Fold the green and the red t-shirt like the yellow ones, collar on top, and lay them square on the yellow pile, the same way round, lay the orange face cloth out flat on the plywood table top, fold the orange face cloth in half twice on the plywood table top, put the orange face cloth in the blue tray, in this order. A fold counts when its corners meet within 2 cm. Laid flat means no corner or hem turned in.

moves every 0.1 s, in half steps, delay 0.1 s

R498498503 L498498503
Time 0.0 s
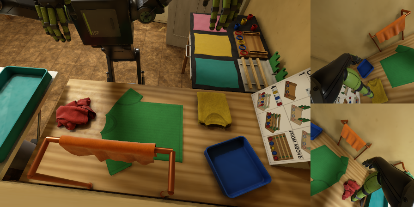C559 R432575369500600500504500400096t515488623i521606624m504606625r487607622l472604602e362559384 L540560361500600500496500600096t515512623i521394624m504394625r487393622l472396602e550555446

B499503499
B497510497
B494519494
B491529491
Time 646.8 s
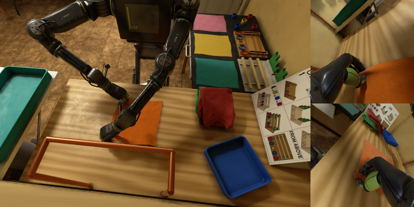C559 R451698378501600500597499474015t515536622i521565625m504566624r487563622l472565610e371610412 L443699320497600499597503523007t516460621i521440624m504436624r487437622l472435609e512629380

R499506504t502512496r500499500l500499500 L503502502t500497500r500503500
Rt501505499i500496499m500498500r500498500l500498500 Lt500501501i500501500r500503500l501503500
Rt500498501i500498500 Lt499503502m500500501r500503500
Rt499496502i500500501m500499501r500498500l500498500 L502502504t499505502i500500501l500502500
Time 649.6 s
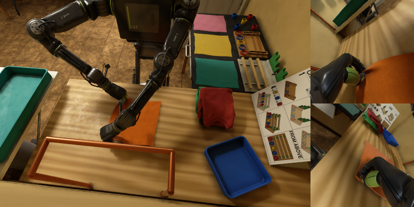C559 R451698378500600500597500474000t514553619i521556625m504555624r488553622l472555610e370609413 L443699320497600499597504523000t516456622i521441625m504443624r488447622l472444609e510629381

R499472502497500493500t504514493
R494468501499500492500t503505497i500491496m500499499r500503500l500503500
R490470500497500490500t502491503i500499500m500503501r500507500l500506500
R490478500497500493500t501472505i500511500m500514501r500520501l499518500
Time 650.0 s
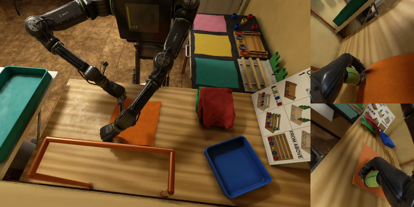C559 R450692378506600498596494473000t514552619i521556625m504555624r488554622l472556610e367608418 L443699320497600499597503523000t516456622i521441625m504443624r488447622l472444609e510629381

R494486501499500494500i500517501m500519502r500516500l500515500
R497492500t500474504i500516501m500516501l501514500
Rt500487501r500506499l501508499
hold
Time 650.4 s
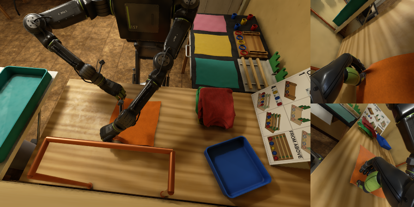C559 R448690378509600497596490473035t515523625i521572626m504573626r487571622l472574610e365608420 L443699320497600499597503523000t516456622i521441625m504443624r488447622l472444609e510629381

hold
hold
hold
R504498501
hold
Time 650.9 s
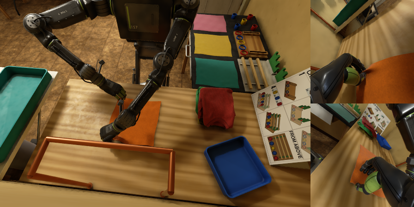C559 R448690378509600497596490473040t515519624i521574626m504574626r487575621l472577609e365608420 L443699320497600499597503523000t516456622i521441625m504443624r488447622l472444609e510629381

hold
hold
R500506500
R500514500
R499520502
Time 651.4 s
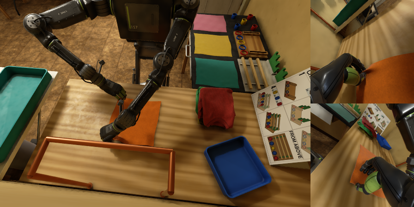C559 R448691378509600497596490473040t515519624i521574626m504574626r487575621l472577609e366609420 L443699320497600499597503523000t516456622i521441625m504443624r488447622l472444609e510629381

R497524500498500499500
R497522500
R497514500
R500506500
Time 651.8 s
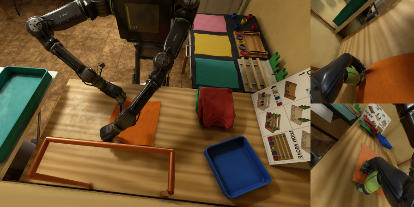C559 R447696378510599497596489473040t515519624i521574626m504574626r487575621l472577609e366612420 L443699320497600499597503523000t516456622i521441625m504443624r488447622l472444609e510629381

hold
hold
hold
R502500501
R502502501
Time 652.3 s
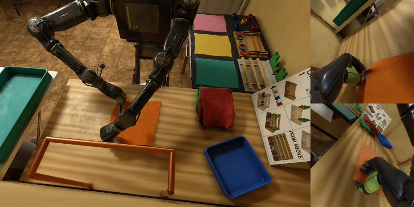C559 R447697378510599497596490474040t515519624i521574626m504574626r487575621l472577609e366613420 L443699320497600499597503523000t516456622i521441625m504443624r488447622l472444609e510629381

R502504501
R503504502
R503504502
R503504502
